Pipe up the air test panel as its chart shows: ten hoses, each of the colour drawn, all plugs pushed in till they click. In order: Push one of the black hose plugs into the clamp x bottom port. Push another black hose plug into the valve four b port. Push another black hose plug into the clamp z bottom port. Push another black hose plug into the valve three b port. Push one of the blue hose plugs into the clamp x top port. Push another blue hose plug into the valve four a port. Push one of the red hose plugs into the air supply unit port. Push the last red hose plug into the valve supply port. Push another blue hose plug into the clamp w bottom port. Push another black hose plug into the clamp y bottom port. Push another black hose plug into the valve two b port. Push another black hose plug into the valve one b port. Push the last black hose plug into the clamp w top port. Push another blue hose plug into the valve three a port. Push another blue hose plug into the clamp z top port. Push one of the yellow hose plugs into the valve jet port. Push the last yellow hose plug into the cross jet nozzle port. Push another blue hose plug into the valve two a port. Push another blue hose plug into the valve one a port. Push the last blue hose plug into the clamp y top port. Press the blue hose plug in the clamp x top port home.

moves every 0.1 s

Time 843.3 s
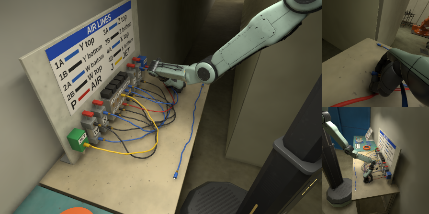C541 R525690519498589545600506493006t522538629i524574630m508552589r487548580e555608438

Ri501495500
Ri500496501
Ri500496501
Rt500498499i500500501
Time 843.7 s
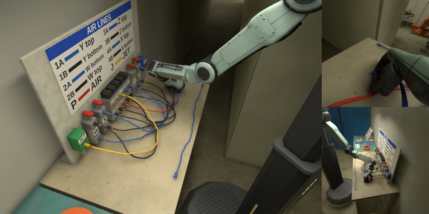C541 R525690519497589545600506493002t522540629i524570630m508552589r487548579e555608438

Rt501508496i502492497m500500498r500500499
Rt502517491i503485491m500500496r500500497
Rt503523488i504480488r500500496
Rm500500496
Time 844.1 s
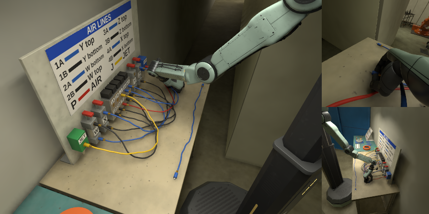C541 R525690519497589545600506493000t522542628i525568629m508552586r487548576e554608438

Rm500500496r500500497
Rt503521488i504480488m500500496r500500497
R501497499t503522488m500500496r500500497
R504486497500499500500m500500496r500501497
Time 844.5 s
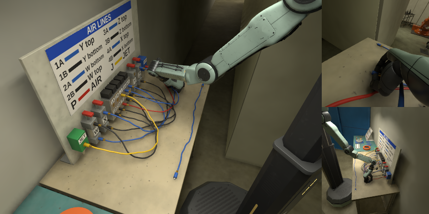C541 R525689519497589545600506494000t523543628i525568630m508552580r487549572e555608437

R508478494500498500500t502519490i503482489m500500496r500501497
R513479489499496500500t502515492i503485492m500500497r500501497
R516482487499494500500t502516492i502484491m500501497r500501497
R519484484500493499500t503518490i504482490
